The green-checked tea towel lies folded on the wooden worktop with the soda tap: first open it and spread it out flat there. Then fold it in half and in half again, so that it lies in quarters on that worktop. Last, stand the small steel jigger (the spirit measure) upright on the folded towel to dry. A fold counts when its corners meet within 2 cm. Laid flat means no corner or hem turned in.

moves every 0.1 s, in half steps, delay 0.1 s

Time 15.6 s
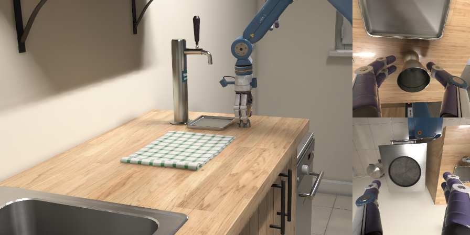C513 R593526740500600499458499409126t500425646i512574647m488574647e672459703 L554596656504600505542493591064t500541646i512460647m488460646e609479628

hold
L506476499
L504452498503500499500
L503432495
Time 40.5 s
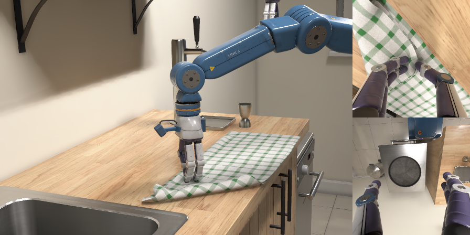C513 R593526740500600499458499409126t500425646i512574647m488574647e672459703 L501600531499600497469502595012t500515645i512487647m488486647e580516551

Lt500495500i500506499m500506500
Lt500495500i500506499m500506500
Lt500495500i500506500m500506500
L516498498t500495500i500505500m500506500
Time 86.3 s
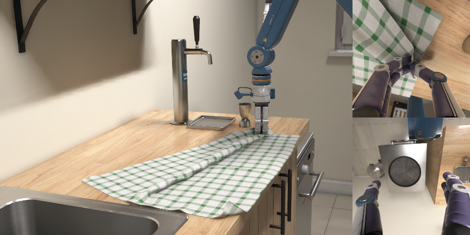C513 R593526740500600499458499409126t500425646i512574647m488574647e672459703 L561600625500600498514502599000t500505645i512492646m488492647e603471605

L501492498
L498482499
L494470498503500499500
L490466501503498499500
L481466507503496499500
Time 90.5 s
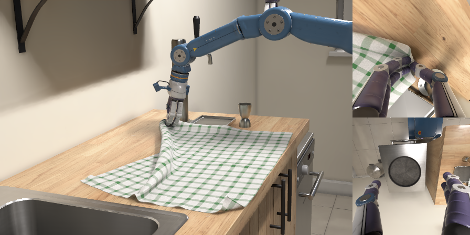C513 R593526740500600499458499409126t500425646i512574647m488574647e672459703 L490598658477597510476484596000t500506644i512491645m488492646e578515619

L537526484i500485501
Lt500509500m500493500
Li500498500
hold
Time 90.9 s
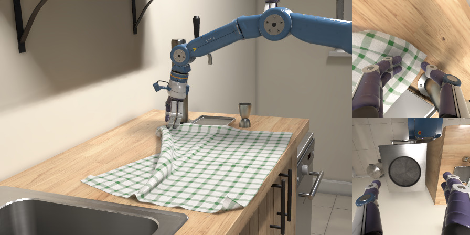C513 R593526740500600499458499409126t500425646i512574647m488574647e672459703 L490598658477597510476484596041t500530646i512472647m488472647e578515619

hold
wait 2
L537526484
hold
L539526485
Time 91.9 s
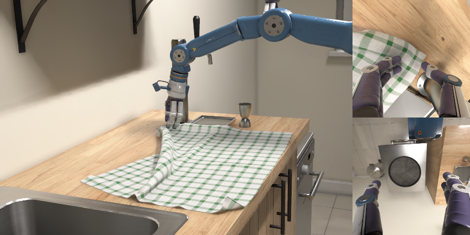C513 R593526740500600499458499409126t500425646i512574647m488574647e672459703 L489598658477597510476484596041t500529645i512472647m488472647e578516619

L538510482
L538502482
L538496480497500491500
L540492474
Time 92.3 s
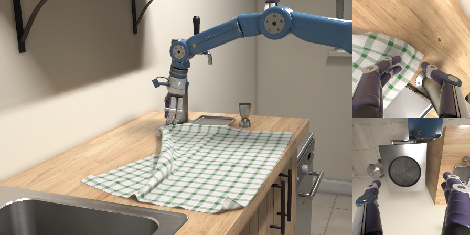C513 R593526740500600499458499409126t500425646i512574647m488574647e672459703 L489594658477597510476484596041t500529645i512472647m488472647e578515619

L542488463496500488500
L543488454493500486500
L544494453492500483500
L543500457494500484500
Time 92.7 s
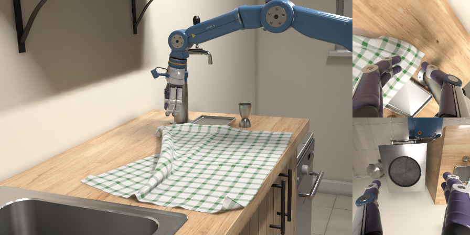C513 R593526740500600499458499409126t500425646i512574647m488574647e672459703 L489585654480597509476486596041t500530645i512472647m488472647e579510616

L542516466
L542526477
hold
hold
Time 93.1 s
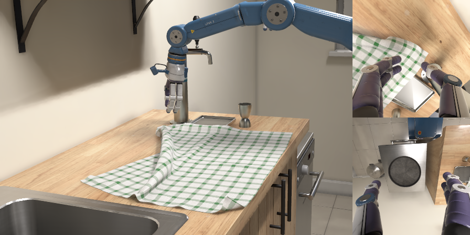C513 R593526740500600499458499409126t500425646i512574647m488574647e672459703 L490583650483598509475487596041t500530645i512472647m488472647e579508614

hold
L536526486
L532524471496500492500
L525522445
L515518416494502494500
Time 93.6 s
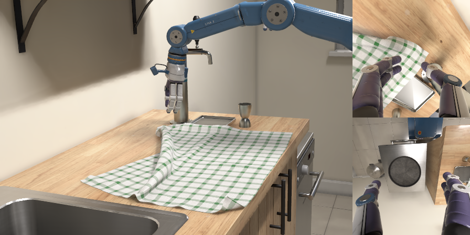C513 R593526740500600499458499409126t500425646i512574647m488574647e672459703 L490583649483598508475488596041t500530645i512472647m488472647e579508614

L509514393492502494500
L508514385492502494500
L506514381492502494500
L506514384491504496500
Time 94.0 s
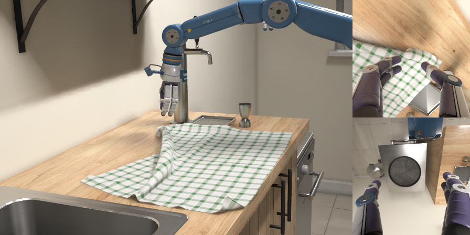C513 R593526740500600499458499409126t500425646i512574647m488574647e672459703 L486581631482598506477490597041t500530645i512472647m488472647e577505604

L509516390491504499500
L508514392491506503500
L507514396489506505500
L503512396488506507500
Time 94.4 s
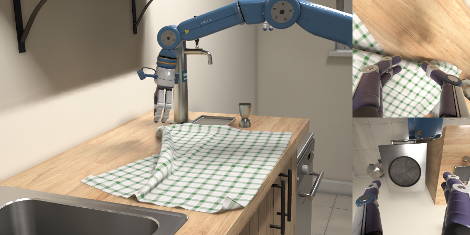C513 R593526740500600499458499409126t500425646i512574647m488574647e672459703 L481581609480598502480494598041t500530645i512472647m488472647e576504592

L502508397488506507500
L500506396488506507500
L497502397490504508500
L496502398489504509500
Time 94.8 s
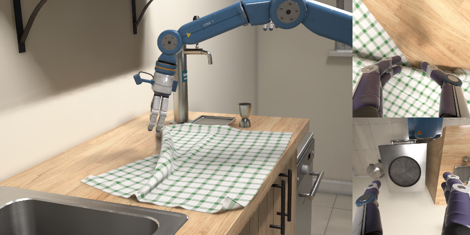C513 R593526740500600499458499409126t500425646i512574647m488574647e672459703 L478583588474597496486500599041t500530645i512472647m488472647e576504581

L497502397489506509500
L500502403488506507500
L504502418491504506500
L508500445494502506500
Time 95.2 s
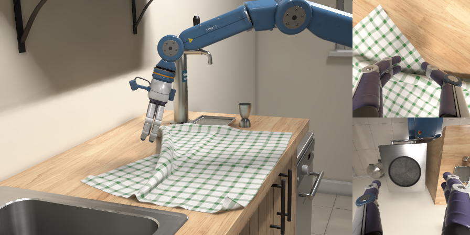C513 R593526740500600499458499409126t500425646i512574647m488574647e672459703 L475584568469595491491506599041t500530645i512472647m488472647e576507572

L511496473
L513494492497498501500
hold
L517498497
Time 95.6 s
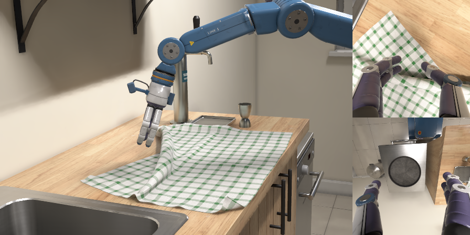C513 R593526740500600499458499409126t500425646i512574647m488574647e672459703 L474584561467594490492508599041t500530645i512472647m488472647e576509569

hold
Lt500494500i500506500m500506500
L515500496502496501500t500490500m500510500
L513504499t500495500i500506500m500505500
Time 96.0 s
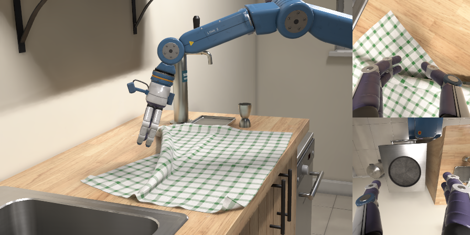C513 R593526740500600499458499409126t500425646i512574647m488574647e672459703 L474584561467594489492509599039t500529645i512472647m488473647e576508569

L510508499503494502500t500495500i500506500m500505500
L510510499505494503500t500498499i500503499
L510510499505494503500t500491497i500506498m500507498
L510512499504496505500t500497499i500503499m500502499
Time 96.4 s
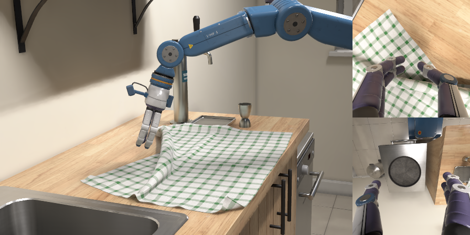C513 R593526740500600499458499409126t500425646i512574647m488574647e672459703 L472586562466594491489505599024t500521645i512480647m488480647e575510570

L509516501498502506500t500493498i500506498m500505498
L509522501491512503500t500501501i500500501m500500501
L508528503484520502500t500496499i500503499m500504499
L508532503483524503500t500504502i500498501m500498501
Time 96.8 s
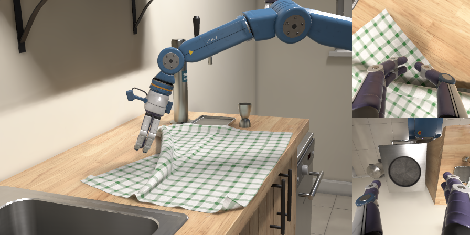C513 R593526740500600499458499409126t500425646i512574647m488574647e672459703 L471590563463593491492506600014t500515643i512484645m488484645e574512571

L511530498486516503500i500498501m500498501
L513526495
L516522494497502501500
L518516495
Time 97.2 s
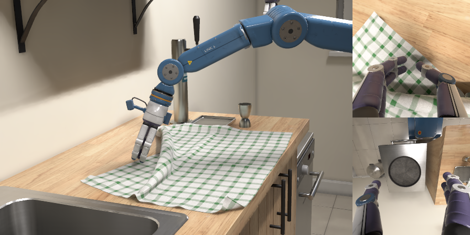C513 R593526740500600499458499409126t500425646i512574647m488574647e672459703 L470598564461591488504515599018t500518645i512482646m488483646e573516573

L516506494
hold
Lt500502501
hold
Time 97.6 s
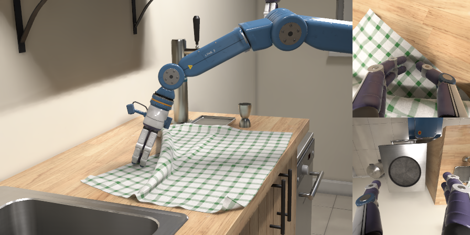C513 R593526740500600499458499409126t500425646i512574647m488574647e672459703 L470600564461591488505515599018t500518645i512482647m488483646e572517573

L514500493499498502500
L510500492498502503500
L503500492497506508500t500503501
L494500491497508512500
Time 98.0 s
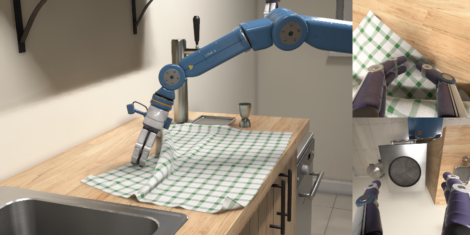C513 R594526740500600499458499409126t500425646i512574647m488574647e672459703 L469600564459590489507515599018t500518645i512482647m488483646e573517573

L490500491494506516500
L487500491496504517500t500503501
L488500492496502517500
L488500489496500517500
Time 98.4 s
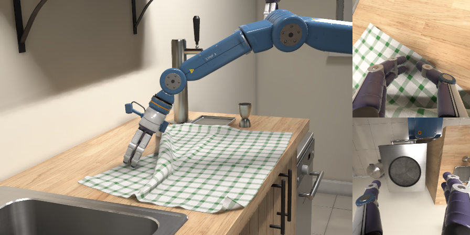C513 R594526740500600499458499409126t500425646i512574647m488574647e672459703 L464599564449585490511518598019t500519645i512482647m488483646e572518572

L488500489496498517500t500503501
L489500488497498519500
L489500488495498521500
L490500486494498523500
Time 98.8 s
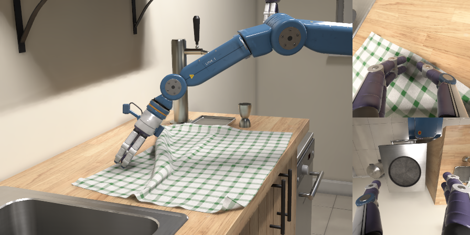C513 R593526740500600499458499409126t500425646i512574647m488574647e672459703 L458599563438578489508521597020t500519645i512482647m488483646e572520573

L490500486494498523500t500502501
L492500487496498524500
L493500488496500524500
L499500490495500521500
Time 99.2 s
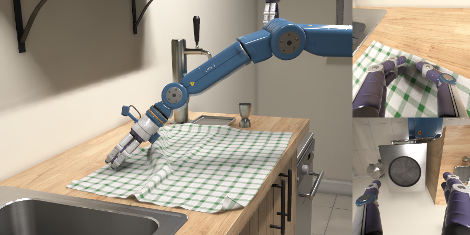C513 R593526740500600499458499409126t500425646i512574647m488574647e672459703 L452599561427567487505524597021t500520646i512482647m488483646e571523573

L506500494498500518500
L513500499498500511500t500501501
hold
hold
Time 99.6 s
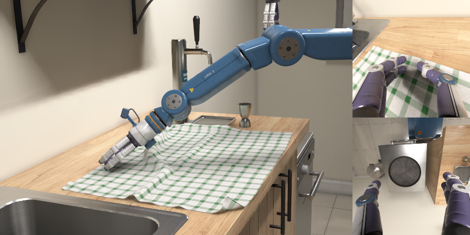C513 R593526740500600499458499409126t500425646i512574647m488574647e672459703 L449600560420559487504526597020t500520646i512482647m488483646e571527573

hold
hold
L528488502
L529478503
L530468508503496499500t500500499
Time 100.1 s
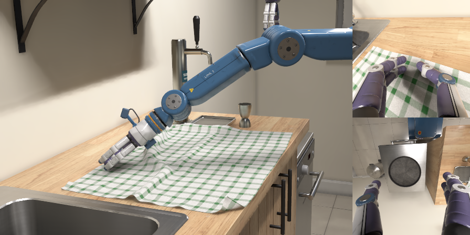C513 R593526740500600499458499409126t500425646i512574647m488574647e672459703 L449599560420559487504526597021t500520646i512482647m488483646e571527573

L534462513508492496500t500499499
L539464524519486486500
L543470536527484477500
L544478546528488473500
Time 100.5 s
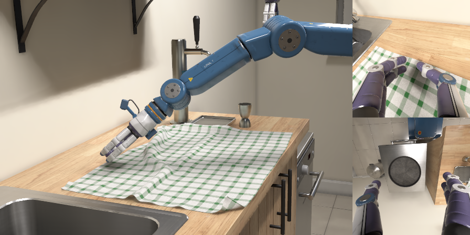C513 R593526740500600499458499409126t500425646i512574647m488574647e672459703 L450594562424564487499519598020t500520646i512482647m488483646e572520572

L543482551522494471500
L542494552502510472500
L541504550484524477500
L536512539476528482500
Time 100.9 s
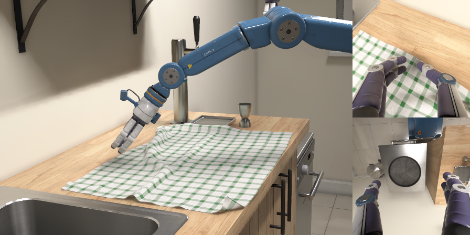C513 R593526740500600499458499409126t500425646i512574647m488574647e672459703 L456592574438579495500506600020t500520646i512482647m488483646e572516576

L531520528477524487500
L529528515486516493500
L523528501493506496500
L519522493
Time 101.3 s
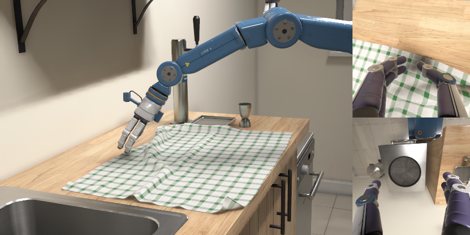C513 R593526740500600499458499409126t500425646i512574647m488574647e672459703 L460596582445583495519519596020t500520646i512482647m488483646e572516581

L518518495
L518510495
hold
hold
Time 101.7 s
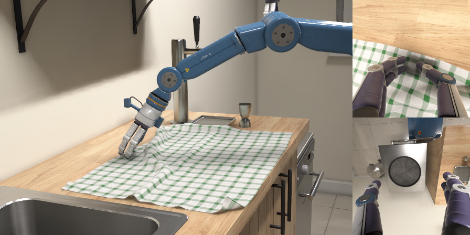C513 R593526740500600499458499409126t500425646i512574647m488574647e672459703 L460599582445584494520519596019t500519645i512482647m488483646e571519582

hold
L511504491499500504500
L504502491499500509500
L498500492498498513500
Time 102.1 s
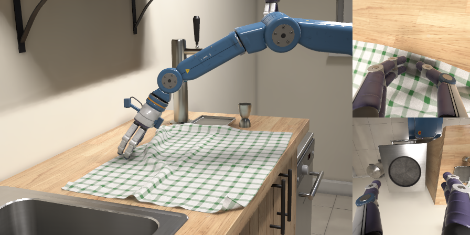C513 R593526740500600499458499409126t500425646i512574647m488574647e672459703 L459599582443582495520520596019t500518645i512482647m488483646e571519582

L493500493498498518500
L490500493498500521500t500502501
L490500493497500522500
L490500493497500522500
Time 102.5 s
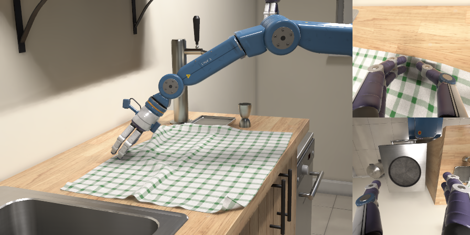C513 R593526740500600499458499409126t500425646i512574647m488574647e672459703 L454600582434575495518522596019t500518645i512482647m488483646e571521582

L492500494498502525500t500502501
L496500495499502523500
L501500496499500519500
L509498497t500502501
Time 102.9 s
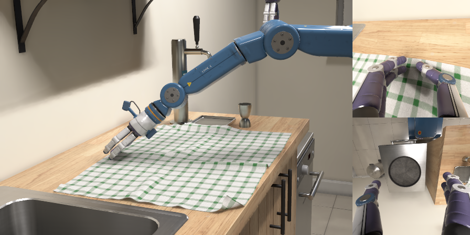C513 R593526740500600499458499409126t500425646i512574647m488574647e672459703 L449600582423563497516525595019t500519645i512482647m488483646e570524581

hold
hold
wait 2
L522488500
L524476500t500503501
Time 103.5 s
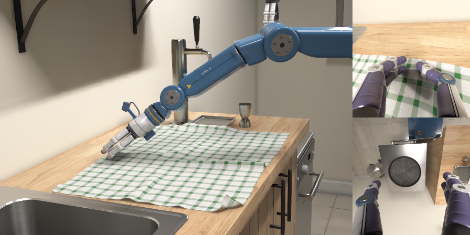C513 R593526740500600499458499409126t500425646i512574647m488574647e672459703 L448600582421561497516525596020t500519646i512482647m488483646e570526582

L528464495502494497500t500501500
L535456487507490493500t500499499
L546452475515480481500
L556452460523470470500
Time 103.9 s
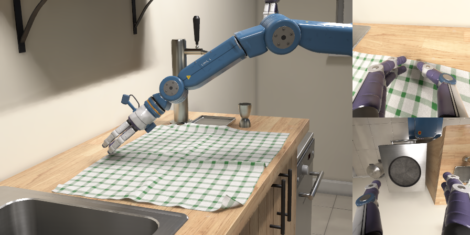C513 R593526740500600499458499409126t500425646i512574647m488574647e672459703 L450594580424565496512521597021t500520646i512482647m488483646e571520580

L564456452527466463500
L567462444526468462500
L574470427521474466500
L579480416513482470500
